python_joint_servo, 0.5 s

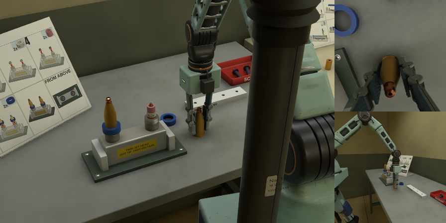R joints -7 42 -3 101 3 37 -11, 528 41 34, -1 0 -100, 22 -98 -1, 30. Torso joints 405. Base. Camera -476 335 775, 82 -17 -55, -21 -98 -2
arm.servo_j([-0.116, 0.732, -0.048, 1.770, 0.060, 0.650, -0.186])
arm.gripper.move(0.030)
torso.move(0.405)
base.move(0.000, 0.000, 0.000)

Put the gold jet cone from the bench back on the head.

arm.servo_j([-0.164, 0.548, -0.055, 1.758, 0.045, 0.843, -0.130])
arm.gripper.move(0.021)
